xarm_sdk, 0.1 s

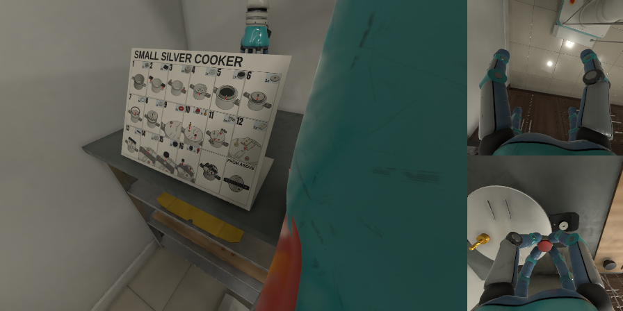R 349 -596 186, 0 0 -100, -68 74 0, 20, tips 0 -17 123, 16 0 123, 0 16 123, -17 0 123. L 301 298 155, 0 0 -100, -50 -87 0, 126, tips 0 73 123, 73 0 123, 0 -73 123, -73 0 123. Base. Head -60 38. Camera 119 -75 295, 39 -68 -62, -87 -50 0
right.set_servo_cartesian([349.3, -596.3, 186.2, -179.8, 0.2, -137.5])
right.set_gripper_position(135)
right.move_thumb(0.0, -17.1, 122.5)
right.move_index(16.4, 0.0, 122.9)
right.move_middle(0.0, 16.3, 123.1)
right.move_ring(-17.0, 0.0, 122.6)
left.set_servo_cartesian([301.3, 297.9, 154.8, -179.9, 0.1, -30.0])
left.set_gripper_position(850)
left.move_thumb(0.0, 72.7, 123.1)
left.move_index(72.8, 0.0, 123.1)
left.move_middle(0.0, -72.8, 123.1)
left.move_ring(-72.8, 0.0, 123.1)
base.move(0.0, 0.0, 0.0)
head.move(-59.9, 38.0)

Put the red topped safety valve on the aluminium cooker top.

right.set_servo_cartesian([354.9, -586.0, 185.7, -179.9, 0.1, -136.3])
right.set_gripper_position(35)
right.move_thumb(0.0, -8.1, 118.5)
right.move_index(2.4, -2.0, 115.9)
right.move_middle(0.0, 2.2, 116.1)
right.move_ring(-3.0, -2.0, 115.6)
left.set_servo_cartesian([301.1, 297.9, 154.9, -179.9, 0.1, -30.0])
head.move(-59.8, 38.0)
